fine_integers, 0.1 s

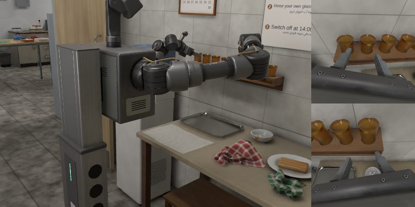R 778 -246 360, 80 7 -60, 17 -98 10, 62. L 791 222 400, 91 -11 -40, -19 -97 -16, 62. Base. Camera -636 -1086 689, 61 73 -31, 77 -64 2
77751,-24592,35974,27766,3060,14005,6227,79074,22221,40012,-25742,3864,-17071,6209,0,0,0

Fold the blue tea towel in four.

76019,-23888,33667,27801,4795,13053,5947,78042,19229,39340,-24777,6126,-17630,5969,0,0,3
